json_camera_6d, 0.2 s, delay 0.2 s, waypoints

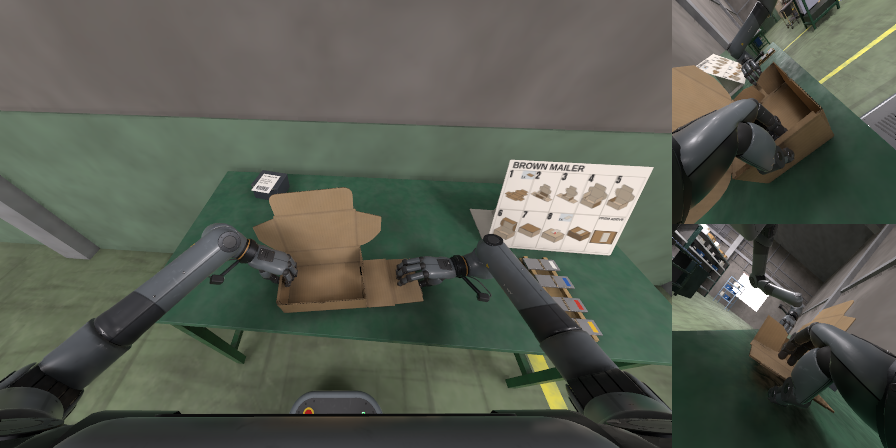R 216 178 678, -67 51 55, -75 -42 -52, 46, tips 17 15 124, 26 78 125, 6 78 124, -15 78 121. L -155 169 660, 10 65 75, -99 4 9, 3, tips 17 -37 123, 24 -57 125, 6 -56 124, -13 -56 120. Base. Head 0 49. Camera 667, 0 -66 -75
{"right": {"position": [0.216, 0.178, 0.678], "rotation": [0.029, 0.753, -0.658, -0.746, -0.422, -0.516], "gripper": 0.046, "thumb": [0.017, 0.015, 0.124], "index": [0.026, 0.078, 0.125], "middle": [0.006, 0.078, 0.124], "ring": [-0.015, 0.078, 0.121]}, "left": {"position": [-0.155, 0.169, 0.660], "rotation": [-0.027, 0.755, -0.656, -0.995, 0.044, 0.091], "gripper": 0.003, "thumb": [0.017, -0.037, 0.123], "index": [0.024, -0.057, 0.125], "middle": [0.006, -0.056, 0.124], "ring": [-0.013, -0.056, 0.120]}, "base": [0.000, 0.000, 0.000], "head": [-0.002, 0.852]}

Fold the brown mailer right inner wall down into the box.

{"right": {"position": [0.217, 0.177, 0.678], "rotation": [0.019, 0.752, -0.659, -0.747, -0.428, -0.509], "gripper": 0.047, "thumb": [0.016, 0.016, 0.124], "index": [0.026, 0.077, 0.125], "middle": [0.006, 0.078, 0.124], "ring": [-0.016, 0.078, 0.121]}, "left": {"position": [-0.153, 0.174, 0.666], "rotation": [-0.004, 0.748, -0.664, -0.999, 0.023, 0.031], "gripper": 0.000, "thumb": [0.021, -0.063, 0.112], "index": [0.023, -0.040, 0.118], "middle": [0.006, -0.049, 0.121], "ring": [-0.013, -0.052, 0.119]}, "base": [0.000, 0.000, -0.001], "head": [-0.005, 0.854]}
